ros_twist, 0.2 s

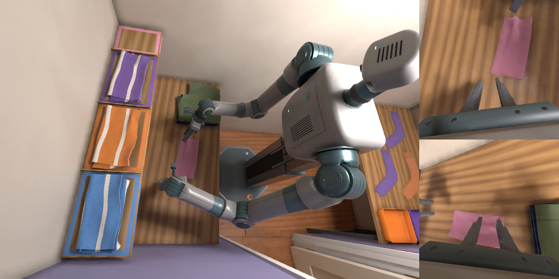R 536 -86 90, 34 32 -89, -16 -91 -38, 41. L 599 166 96, 7 -27 -96, -98 -22 -1, 39. Base. Camera 584 338 1202, -16 -35 -92, -98 -1 17

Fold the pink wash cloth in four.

right_twist: {linear: {x: -0.020, y: 0.111, z: -0.047}, angular: {x: -0.41, y: 0.18, z: 0.09}}
right_gripper: {position: 0.041}
left_twist: {linear: {x: 0.031, y: 0.042, z: 0.014}, angular: {x: -0.09, y: -0.02, z: 0.51}}
left_gripper: {position: 0.042}
cmd_vel: {linear: {x: 0.000, y: 0.000}, angular: {z: 0.00}}
